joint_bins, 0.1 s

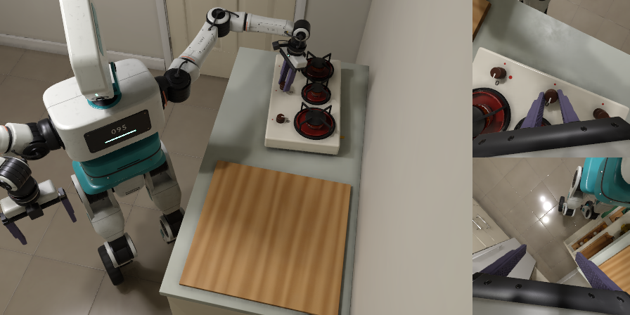R joints -6 130 30 117 -45 88 -141, 330 -292 283, 0 0 -100, 0 100 0, 128. L joints 77 129 -85 78 -76 96 -148, 43 696 105, -3 -17 -98, -99 13 0, 33. Torso joints 356. Base. Camera 1138 -163 1452, -52 30 -80, 50 87 0

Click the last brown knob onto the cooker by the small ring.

128 128 128 128 128 128 128 255 128 127 126 126 128 127 127 44 128 128 128 128
